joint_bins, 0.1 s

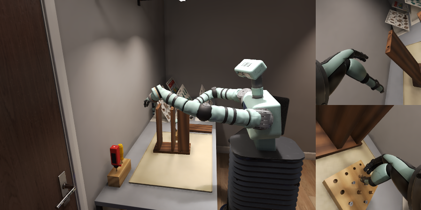R joints 72 65 -73 102 69 -58 67, 571 -214 77, 0 0 -100, 97 25 0, 16, tips 13 25 104, 20 54 106, 5 54 105. L joints 102 43 -65 48 128 -65 -7, 709 100 351, 19 -20 -96, -64 72 -27, 81, tips 13 10 103, 18 -89 104, 4 -90 105. Torso joints 230. Base. Camera 356 1437 821, 21 -93 -31, -98 -21 -4

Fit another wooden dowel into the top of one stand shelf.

127 127 128 128 126 129 128 52 128 128 128 128 128 128 128 128 128 128 128 128 128 128 128 128 254 128 128 128 128 128 128 128 128 128 128 128 128 128
